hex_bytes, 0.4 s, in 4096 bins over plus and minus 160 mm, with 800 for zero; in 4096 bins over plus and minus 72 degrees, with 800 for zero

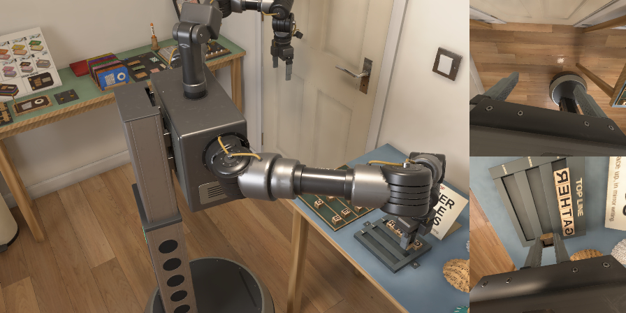R 470 1010 817, 0 100 0, 85 0 53, 23. L 159 845 1588, 0 100 0, 36 0 -93, 110. Base. Camera 1070, -3 63 78, 100 4 0

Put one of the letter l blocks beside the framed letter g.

7FC7FF830800800800FFF800800800800800800000800800800
